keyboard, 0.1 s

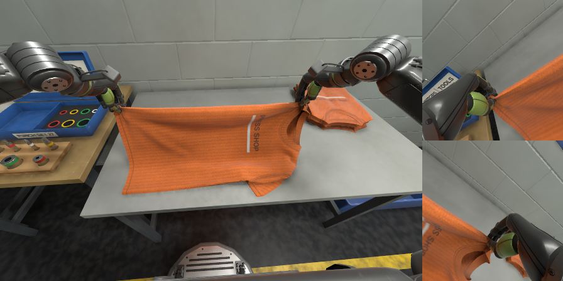R 306 300 446, -1 99 11, -7 -11 99, 0, tips 15 42 122, 20 57 126, 4 55 125, -13 49 122, -28 52 109. L -294 299 403, -1 99 11, 7 11 -99, 0, tips 12 -47 121, 22 -55 126, 2 -56 126, -12 -49 122, -28 -51 109. Base. Head -3 48. Camera 1323, 0 74 67, 100 0 0

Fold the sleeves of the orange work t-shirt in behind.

R> a1 f10 w12 L> a1 f11 w12
